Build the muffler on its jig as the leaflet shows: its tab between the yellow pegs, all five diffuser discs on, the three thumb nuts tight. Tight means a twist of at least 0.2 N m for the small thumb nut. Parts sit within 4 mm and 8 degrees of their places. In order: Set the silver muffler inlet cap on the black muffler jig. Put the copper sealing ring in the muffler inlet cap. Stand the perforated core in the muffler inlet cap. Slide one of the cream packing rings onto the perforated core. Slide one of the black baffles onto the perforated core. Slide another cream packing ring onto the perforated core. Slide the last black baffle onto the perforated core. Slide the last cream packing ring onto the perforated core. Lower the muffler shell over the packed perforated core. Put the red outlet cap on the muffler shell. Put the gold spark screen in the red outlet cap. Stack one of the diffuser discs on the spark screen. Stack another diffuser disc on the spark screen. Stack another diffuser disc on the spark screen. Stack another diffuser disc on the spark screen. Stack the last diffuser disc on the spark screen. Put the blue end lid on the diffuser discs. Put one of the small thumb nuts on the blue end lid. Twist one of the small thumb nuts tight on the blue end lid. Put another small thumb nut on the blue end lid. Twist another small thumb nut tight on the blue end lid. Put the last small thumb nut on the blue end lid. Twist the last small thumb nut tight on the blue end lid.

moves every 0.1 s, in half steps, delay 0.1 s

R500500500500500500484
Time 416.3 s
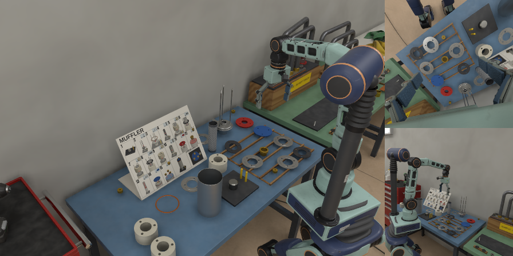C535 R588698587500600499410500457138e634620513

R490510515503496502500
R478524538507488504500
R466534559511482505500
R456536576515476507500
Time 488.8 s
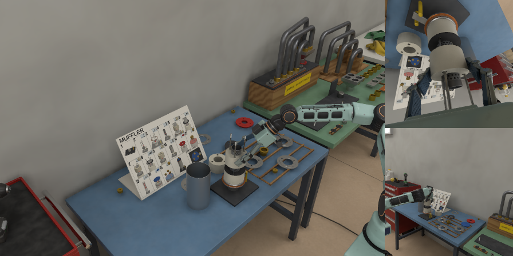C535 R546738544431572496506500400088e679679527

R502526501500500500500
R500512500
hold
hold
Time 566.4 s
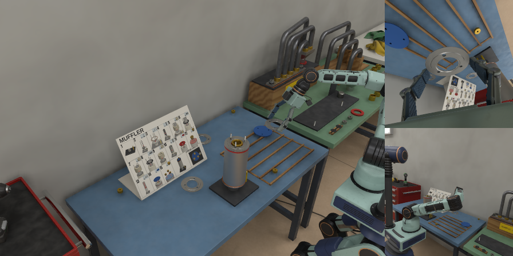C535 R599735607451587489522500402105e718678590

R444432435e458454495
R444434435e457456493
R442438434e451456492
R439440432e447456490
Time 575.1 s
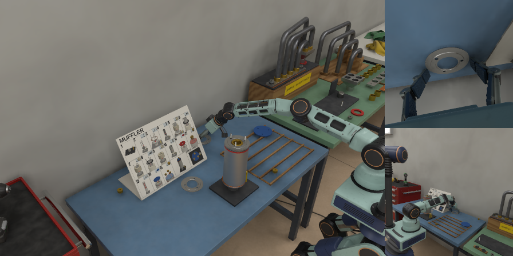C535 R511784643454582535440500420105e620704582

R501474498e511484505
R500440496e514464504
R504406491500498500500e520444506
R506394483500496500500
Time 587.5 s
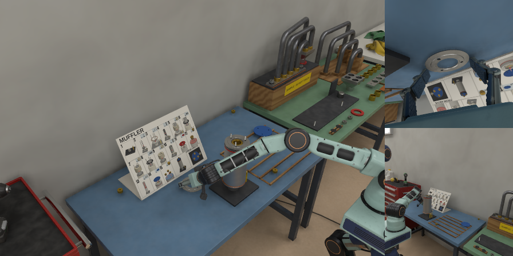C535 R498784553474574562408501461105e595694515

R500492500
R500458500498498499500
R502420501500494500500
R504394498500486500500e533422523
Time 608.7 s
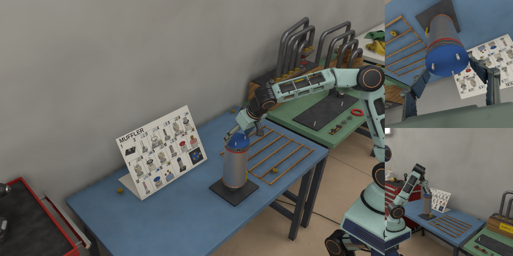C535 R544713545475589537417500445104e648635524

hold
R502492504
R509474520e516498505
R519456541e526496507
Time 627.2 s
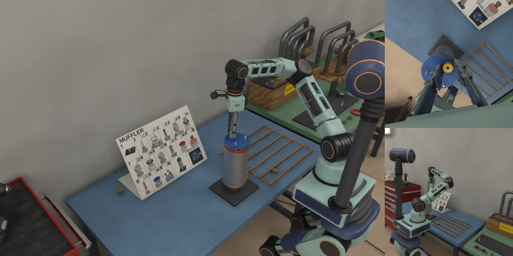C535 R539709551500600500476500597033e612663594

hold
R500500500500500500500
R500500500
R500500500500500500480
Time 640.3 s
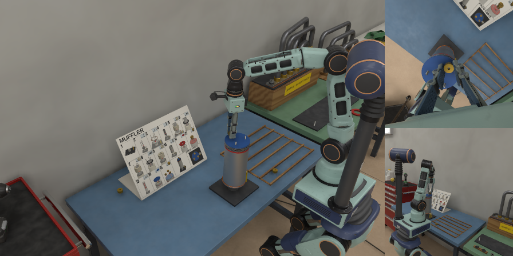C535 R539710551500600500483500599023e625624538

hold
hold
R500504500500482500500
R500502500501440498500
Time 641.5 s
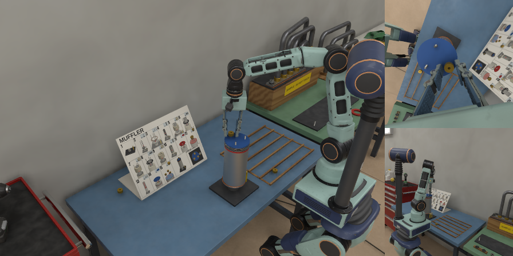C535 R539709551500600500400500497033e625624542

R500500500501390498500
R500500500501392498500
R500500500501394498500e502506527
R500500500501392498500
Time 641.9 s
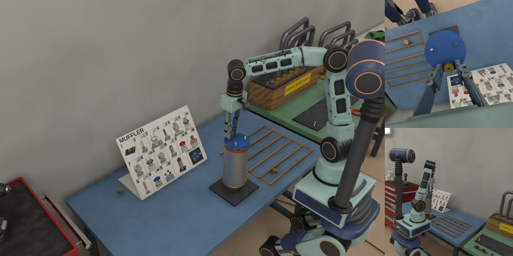C535 R539709551500600500434500425033e626625546

R500500500498392499500
R500500500498394499500e500512540
R500500500501392498500
R500500500501390498500e498520551
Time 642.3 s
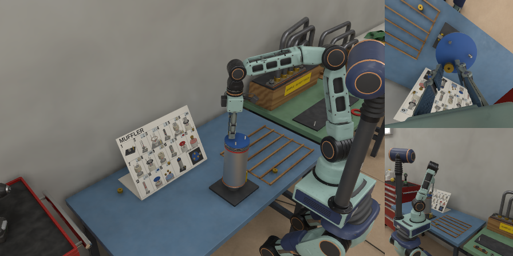C535 R539709551500600500510500401033e626627553

R500500500500392500500
R500500500500394500500
R500502500501394498500e491534558
R500502500501394498500
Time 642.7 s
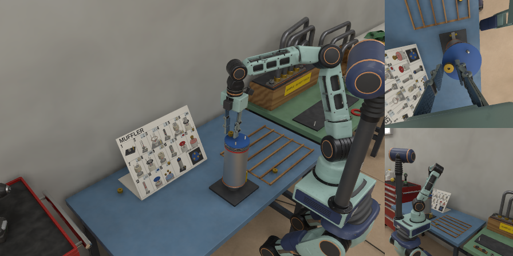C535 R539709551500600500580500441033e625632564

R499500502500394500500
R500500500500390500500
R500502500501392498500e479546555
R500500500501394498500
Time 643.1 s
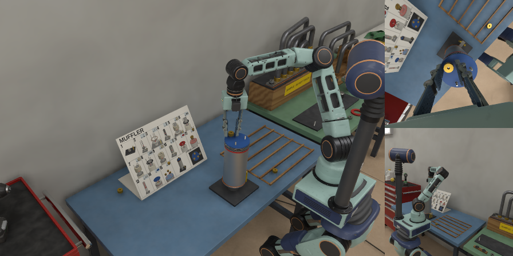C535 R539709551499600500598500519033e623641577

R501500498501392498500
R501500498501392498500
R498502499501408498500e477544533
R499502502500450500500
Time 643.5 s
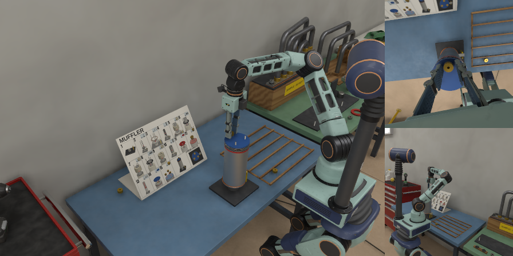C535 R539709551500600500554500584033e618650587

R500500500
hold
hold
hold
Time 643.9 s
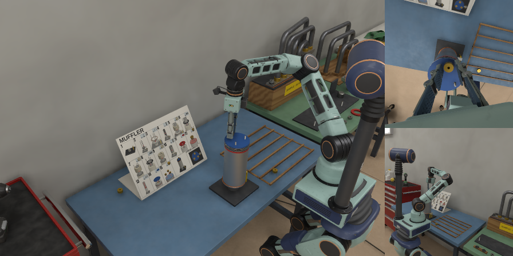C535 R539709551500600500534500594033e616654589

hold
R500502500
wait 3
R500500500500500500479
hold
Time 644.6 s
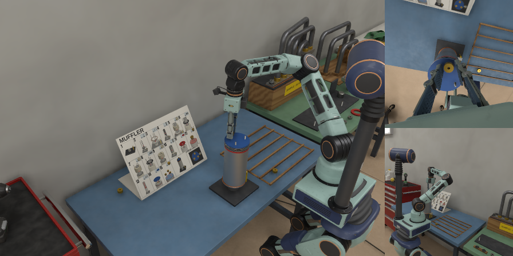C535 R539709551500600500534500594033e616654589

hold
hold
hold
hold
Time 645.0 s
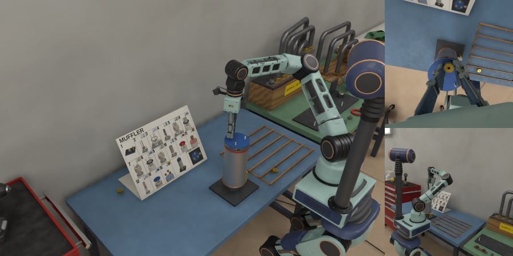C535 R539709551500600500534500594024e616654589

R500500500500516500500
R500500500500558500500
R500500500500594500500
R500500500500606500500e522456462
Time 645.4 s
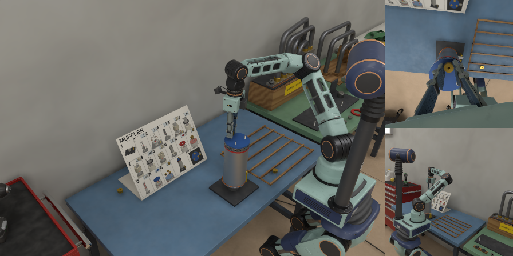C535 R539709551500600500552500585023e617651587

R500500500500608500500
R500500500500610500500
R500500500500610500500
R500500500502606501500e515462450
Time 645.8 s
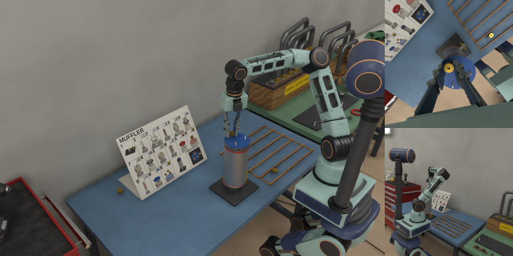C535 R539709551500600500598500519023e622641577

R500500500502606501500
R500500500502606501500
R500500500502610501500
R500500500502610501500
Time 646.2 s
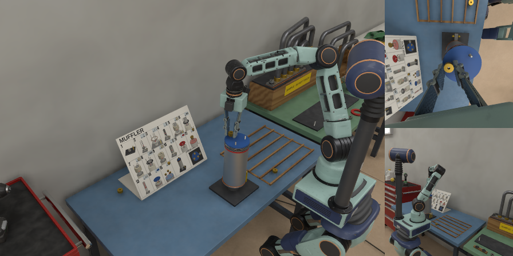C535 R539709551500600500581500442023e625633566

R500500500502606501500e505478451
R500500500502606501500
R500498500501606503500
R501498498501606503500
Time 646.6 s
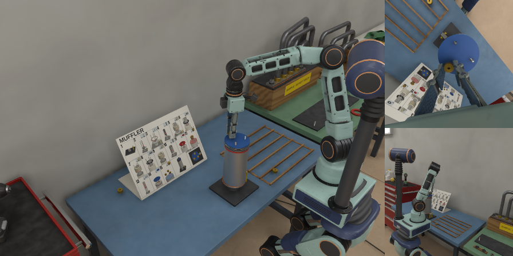C535 R538710551500600500511500401023e625628554

R501498498500608500500
R500498500500608500500e498494477
R500498500500608500500
R501498498499608502500
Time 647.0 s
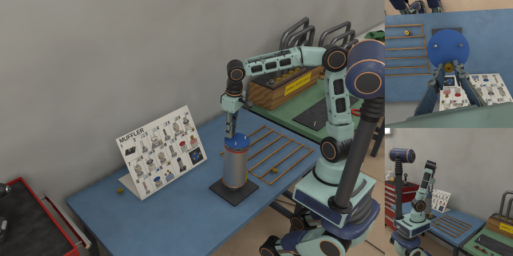C535 R538710551500600500435500424023e625625546

R501498498501608503500
R501498498499608502500
R500498500499608502500
R498498499499610502500
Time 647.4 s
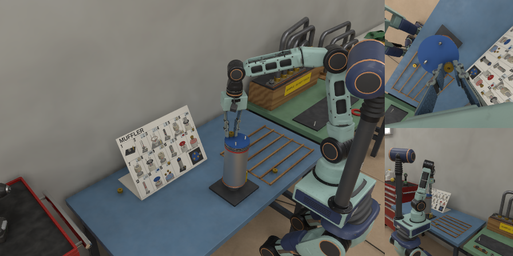C535 R539710551500600500400500496023e625624542

R500498500502608501500
R501498498501608503500e502500494
R500498500501610503500
R500498500499608502500
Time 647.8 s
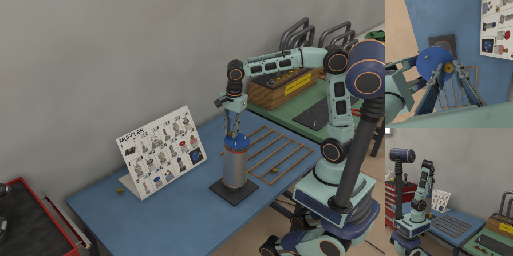C535 R539710551500600500430500571023e625624540

R498498499500592500500
R498496499502550501500
hold
R500496500
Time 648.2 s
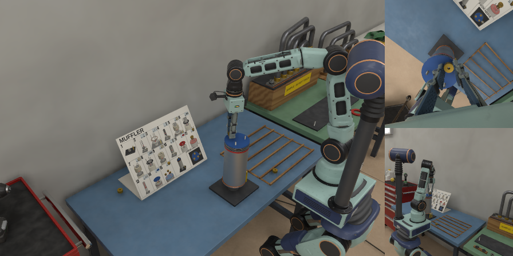C535 R539710551501600500485500599023e624624539

hold
R500496500502500501510
hold
hold
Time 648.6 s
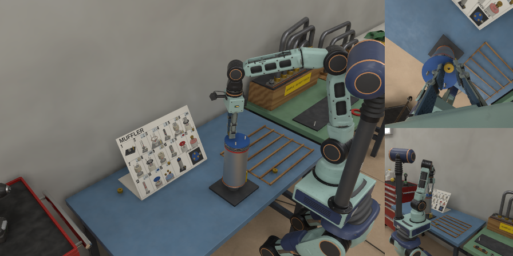C535 R538709551500600500485500599030e624624539

R500502500500500500500
R500502500500482500500
R500502500500440500500
R500500500501406498500
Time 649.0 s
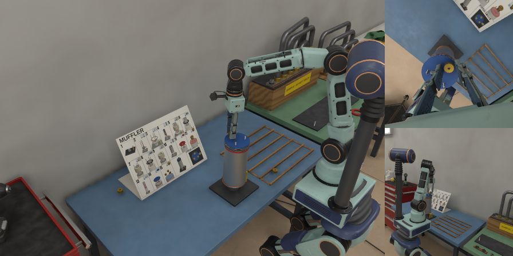C535 R538709551500600500474500596033e625624538

R502500501501394498500
R500500500500392500500
R500500500500392500500e502502516
R500500500501392498500
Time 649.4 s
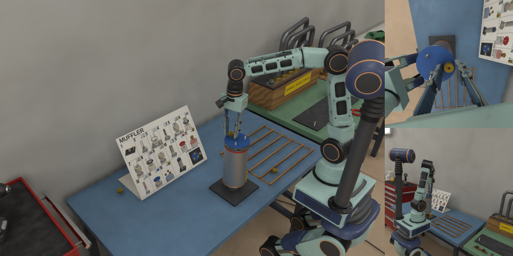C535 R538709550499600500412499548033e625624539

R502500501501394498500
R501500498499392497500
R500502500499390497500
R499502502500394500500e500504522
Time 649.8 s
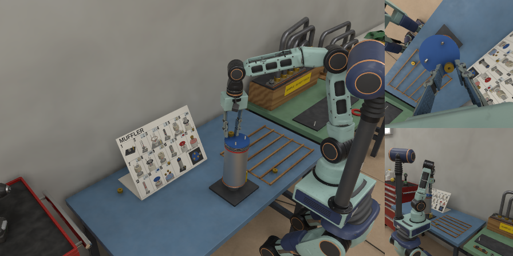C535 R539709550500600500405500469033e625625543

R500500500500392500500
R500500500501392498500
R500500500501390498500
R500500500500392500500e502510534
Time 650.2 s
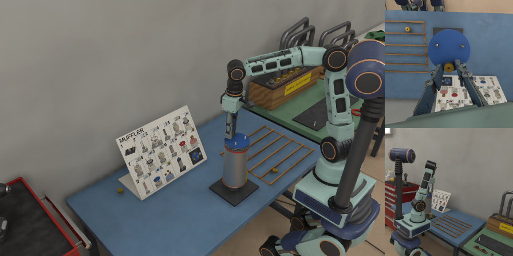C535 R538709551500600500458500409033e625626547

R500500500500392500500
R500500500501394498500
R500500500501392498500e497518548
R500500500501394498500
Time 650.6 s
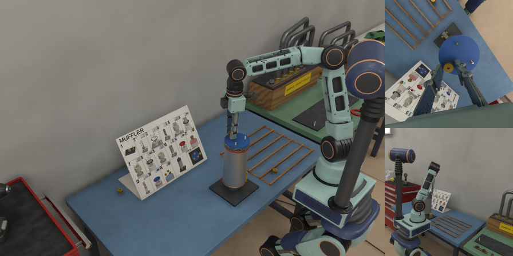C535 R538709550500600500538500407033e626628555

R500502500500390500500
R500502500500392500500e493532559
R500500500501392498500
R499500502501392498500
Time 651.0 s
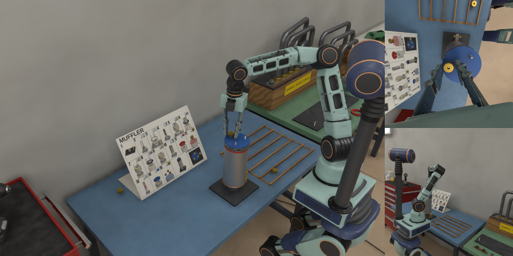C535 R539709551500600500594500466033e625634567

R501500498501394498500
R500500500501392498500e480546556
R500500500501394498500
R500502500498392499500
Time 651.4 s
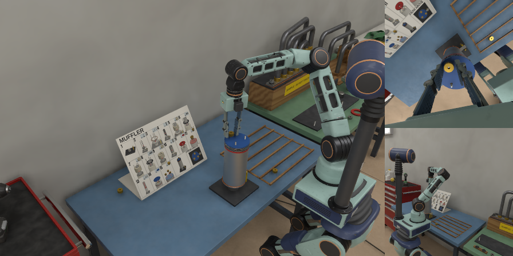C535 R539709551500600501589500545033e622642579

R501502498498390499500
R500500500501410498500
R500500500503452499500
R500500500500488500500
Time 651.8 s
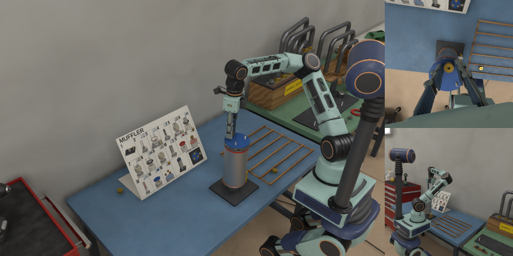C535 R539709551500600500538500592033e617652588

R500500500
hold
R501500498500500500479
hold
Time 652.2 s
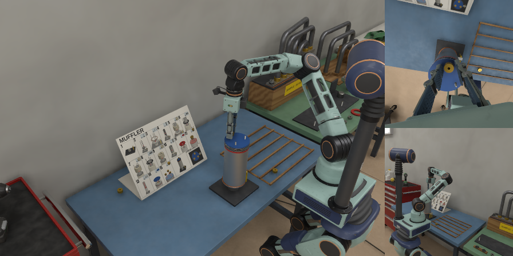C535 R539709551500600500536500593033e617652588

R500500500
hold
hold
hold
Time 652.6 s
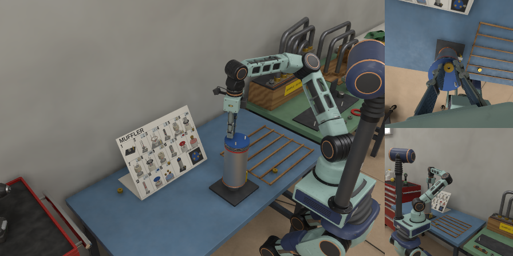C535 R539709551500600500536500593024e617652588

R498500499500518500500e499496497
R498500499500560500500
R498500499500594500500
R500500500500606500500
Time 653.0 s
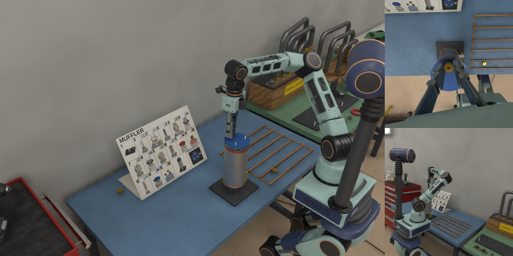C535 R539709551500600500562500578024e618650586

R500500500499608502500e521458456
R500500500502608501500
R500500500502608501500
R500500500502608501500
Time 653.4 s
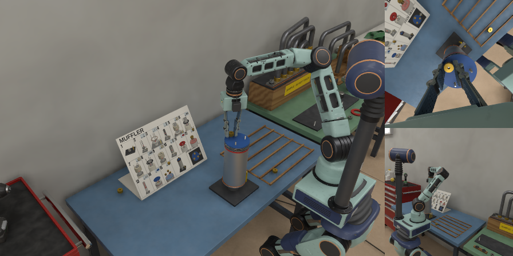C535 R539709551500600500600500507024e622640576

R500500500501608503500e512464448
R500500500501610503500
R500500500502606501500
R500500500502608501500
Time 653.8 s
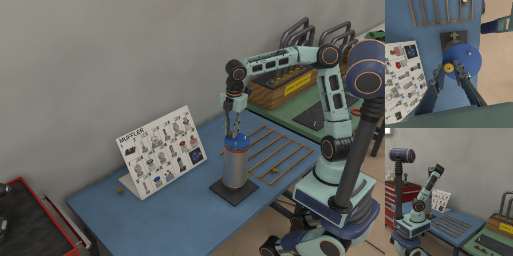C535 R539709551500600500573500432024e625632565

R500500500502608501500
R500500500502608501500e503484454
R500500500502608501500
R500500500502606501500
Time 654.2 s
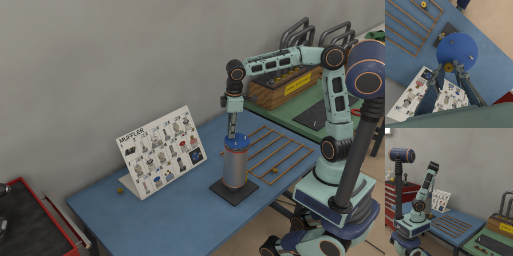C535 R538709551500600500499500400024e625627553

R500498500502608501500
R500498500501608503500
R500498500501608503500
R500498500500608500500e500496486
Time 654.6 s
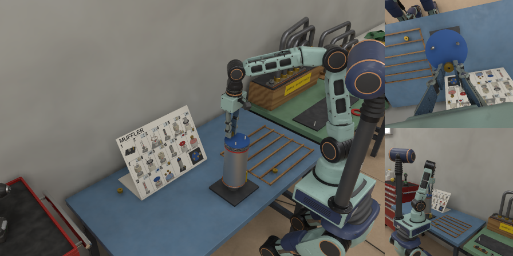C535 R538710551500600500426500433024e625625545

R500498500499608502500
R500498500499608502500
R498498499499608502500
R498498499501608503500
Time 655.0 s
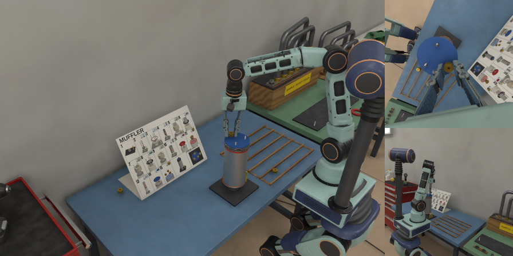C535 R539710551501600500400501509024e624625542

R498498499501608503500
R498498499501608503500
R498498499501608503500
R498498499501608503500
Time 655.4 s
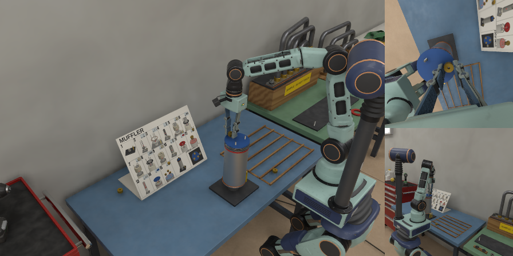C535 R539710551501600500439501579024e624624539

R500498500501592503500e505498496
R498498499501550503500
R500498500502516501500
hold
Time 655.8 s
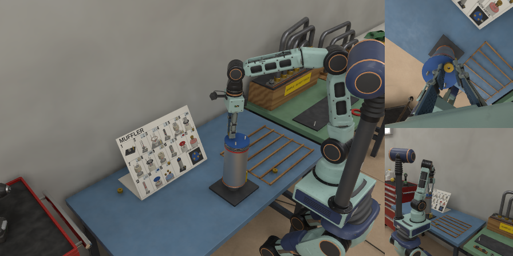C535 R539710551500600500487500599024e624624539

hold
R500498500502498501510
R498498499502498501509
hold
